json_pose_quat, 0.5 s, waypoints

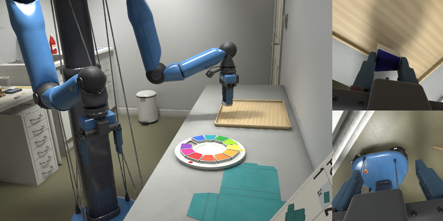R 439 -142 87, 0 0 -100, 0 -100 0, 94. L 294 512 79, 0 0 -100, 89 -45 0, 40. Camera 1193 -393 474, -80 51 -32, 55 83 -6
{"right": {"position": [0.439, -0.142, 0.087], "rotation": [0.000, -1.000, 0.001, 0.000], "gripper": 0.094}, "left": {"position": [0.294, 0.512, 0.079], "rotation": [0.002, -0.852, -0.523, 0.000], "gripper": 0.040}}

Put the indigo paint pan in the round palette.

{"left": {"position": [0.374, 0.327, 0.079], "rotation": [-0.001, -0.721, -0.693, 0.001], "gripper": 0.034}}
